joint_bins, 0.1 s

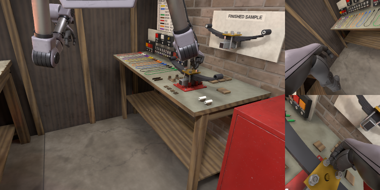R joints 5 20 83 -10 -67 57, 482 -497 986, 0 0 -100, 60 -80 0, 0, tips 14 48 121, 21 54 124, 5 49 125, -12 43 55, -28 40 51. L joints 1 10 129 8 -92 6, 441 297 1143, 0 0 -100, -100 1 0, 38, tips 15 -10 115, 24 -82 117, 5 -43 74, -11 -40 66, -27 -38 59. Torso joints 758. Base. Camera -770 -141 1353, 91 0 -41, -1 -100 -1

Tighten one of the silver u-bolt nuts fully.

130 125 125 121 123 139 0 128 128 128 128 128 128 128 128 128 128 128 128 128 128 128 128 128 128 128 128 128 100 128 128 128 128 128 128 128 128 128 128 128 128 128 128 128 128 128 128 128
